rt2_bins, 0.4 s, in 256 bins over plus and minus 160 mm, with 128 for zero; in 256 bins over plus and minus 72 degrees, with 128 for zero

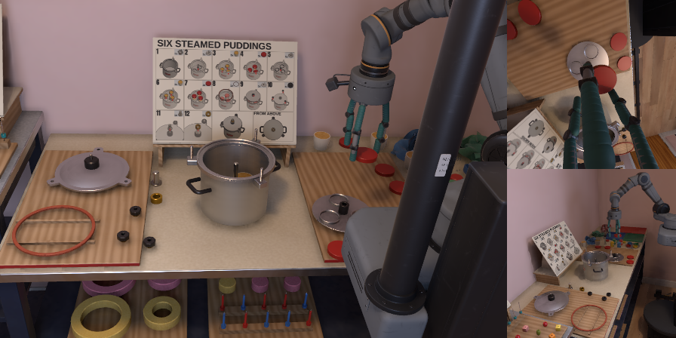R 492 57 222, 0 -1 -100, -90 -44 1, 71. Base. Camera -600 474 864, 83 -12 -54, -10 -99 7

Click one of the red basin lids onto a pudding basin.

0 138 193 129 128 128 128 116 128 128 128
